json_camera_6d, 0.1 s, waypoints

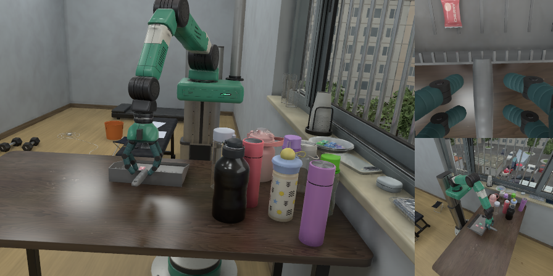R -204 97 1049, -6 98 20, 100 7 -6, 39, tips 19 -27 147, 18 28 147, -18 28 147, -18 -27 147. Camera 1267, 5 -96 -28
{"arm": {"position": [-0.204, 0.097, 1.049], "rotation": [0.068, -0.193, 0.979, 0.996, 0.068, -0.056], "gripper": 0.039, "thumb": [0.019, -0.027, 0.147], "index": [0.018, 0.028, 0.147], "middle": [-0.018, 0.028, 0.147], "ring": [-0.018, -0.027, 0.147]}}

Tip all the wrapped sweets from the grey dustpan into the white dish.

{"arm": {"position": [-0.204, 0.106, 1.052], "rotation": [0.064, -0.201, 0.978, 0.996, 0.067, -0.051], "gripper": 0.029, "thumb": [0.019, -0.021, 0.147], "index": [0.018, 0.023, 0.147], "middle": [-0.018, 0.023, 0.147], "ring": [-0.018, -0.022, 0.147]}}
